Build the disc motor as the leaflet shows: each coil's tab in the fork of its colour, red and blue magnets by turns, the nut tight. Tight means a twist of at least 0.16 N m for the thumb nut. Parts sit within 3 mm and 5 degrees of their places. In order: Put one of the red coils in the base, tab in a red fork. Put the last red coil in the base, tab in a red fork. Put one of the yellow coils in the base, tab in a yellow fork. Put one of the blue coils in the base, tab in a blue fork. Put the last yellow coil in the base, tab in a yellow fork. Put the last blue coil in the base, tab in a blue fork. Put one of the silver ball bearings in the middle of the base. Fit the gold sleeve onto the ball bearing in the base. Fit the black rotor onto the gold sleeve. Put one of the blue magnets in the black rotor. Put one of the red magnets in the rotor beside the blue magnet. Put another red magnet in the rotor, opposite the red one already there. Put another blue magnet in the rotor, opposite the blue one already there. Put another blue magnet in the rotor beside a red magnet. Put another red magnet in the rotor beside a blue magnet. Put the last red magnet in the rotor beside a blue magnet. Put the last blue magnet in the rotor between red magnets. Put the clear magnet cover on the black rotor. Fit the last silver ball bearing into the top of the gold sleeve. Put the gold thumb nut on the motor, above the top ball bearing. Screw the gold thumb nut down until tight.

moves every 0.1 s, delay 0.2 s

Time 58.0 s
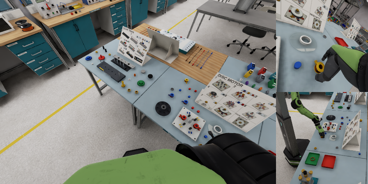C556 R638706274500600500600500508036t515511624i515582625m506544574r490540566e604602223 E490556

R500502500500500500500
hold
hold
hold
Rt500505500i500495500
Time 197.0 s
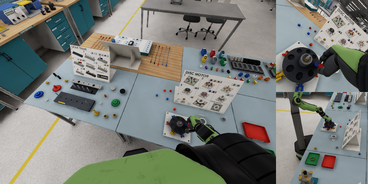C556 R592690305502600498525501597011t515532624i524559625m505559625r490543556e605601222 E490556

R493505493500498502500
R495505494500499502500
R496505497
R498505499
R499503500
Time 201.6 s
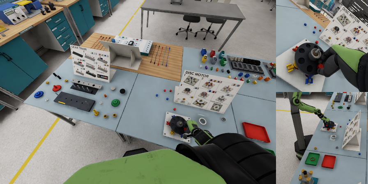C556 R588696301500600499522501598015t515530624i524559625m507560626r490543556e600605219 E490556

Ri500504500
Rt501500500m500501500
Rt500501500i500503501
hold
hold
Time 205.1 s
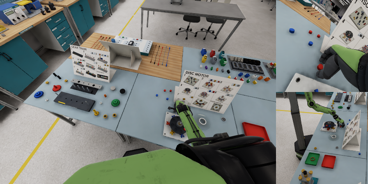C556 R581709347500600500540500592036t515521624i524572625m507572626r490541566e573626258 E490556

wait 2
R500499500
Rt500505500i500496500m500495500
Ri500495500
Rt500505500i500495500m500494500
Rt500505500i500495500m500494500
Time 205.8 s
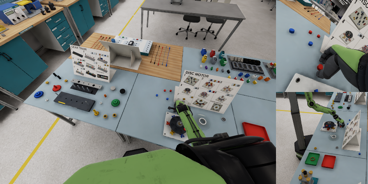C556 R581708347500600500540500592029t515524624i524569625m507568626r490541566e573626258 E490556

Rt500504500i500495500m500494500
Rt500504500i500495500m500494500
Rt500504500i500495500m500494500
Rt500504500i500495500m500494500
Rt499500500i500495500m500499500
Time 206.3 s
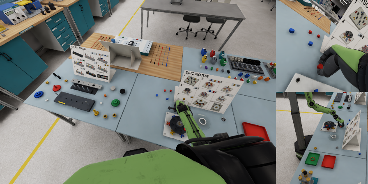C556 R581708347500600500540500592016t515530625i524562625m507560626r490541566e573626258 E490556

Rt500502500i500499500m499498499
Rt500509498i499498499m499496498r500500499
Rt501514496i499496498m499493497r500500497
Rt501512496m500494497
R500499500i499494498m500493497r500500497
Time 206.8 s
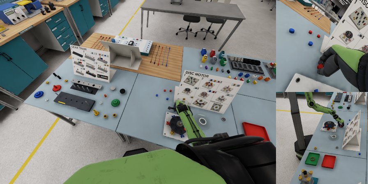C556 R581708347500600500540500592013t515531625i524560626m506558626r490541565e573626258 E490556

R499496500t501511497r500500497
R499492500500501500500
R498487499m500494498r500500497
R497482497501500499500
R493478491501498499500r500501497
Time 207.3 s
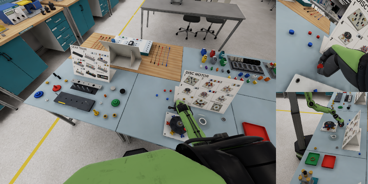C556 R581705347500600500541500591012t515531624i524559625m506558626r490541560e574626256 E490556

R488478484501496499500
R485481477501495500500
R485484473500495500500t501514496i499493498m499493497r500501498
R487488472500495500500t501515496m499492497
R489492474500496500500t501516495m499492496r500501499
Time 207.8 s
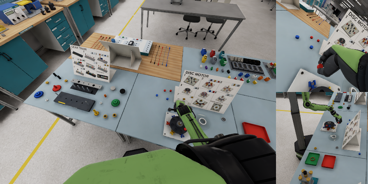C556 R576694338501600502534498594012t515531624i524559625m507558626r490542557e579625243 E490556

R491495477499496500500i498492497
R492496479499497500500t501513496i498493498m500493497r500501500
R494498482499498500500t501511497i498494498m500494497
R495499485499498500500
R496501488500498500500
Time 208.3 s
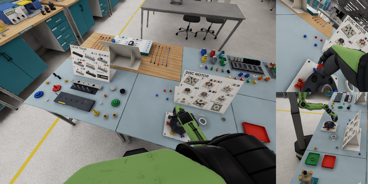C556 R571691325501600501528499596012t515532624i524559626m506558626r490543556e583622232 E490556

R497502489500498500500m500494498
R498504490
R499504492499499500500
R499505494500499500500
R499505497500499500500
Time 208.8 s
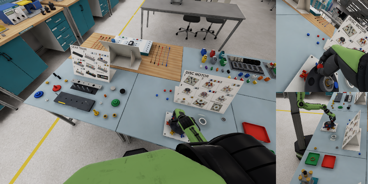C556 R570692320500600499525500597012t515531625i524559626m507558626r490543556e583621228 E490556

R499505498
hold
R500501500
hold
hold
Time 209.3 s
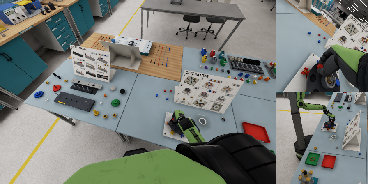C556 R570694319500600499524501597012t515531625i524559626m507558626r490543556e583621227 E490556

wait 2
R499500500
hold
R499501500
R499502499500499500500
R499502499
R500502500
R500502501
hold
